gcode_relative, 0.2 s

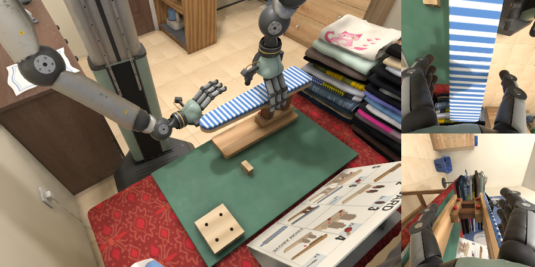R 275 271 121, -18 98 -5, -1 5 100, 119, tips 0 -69 145, 23 67 147, 0 67 147, -23 67 147. L 381 377 197, 0 0 -100, -99 -13 0, 125, tips 0 73 145, 23 -71 147, 0 -71 147, -23 -71 146. Camera 868 -22 730, -61 22 -76, 41 91 -6

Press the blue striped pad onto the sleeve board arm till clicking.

T1 G91 G1 X0.0 Y0.0 Z0.0 A0.0 B0.0 C0.0 S119.1
T2 G91 G1 X0.2 Y0.4 Z0.9
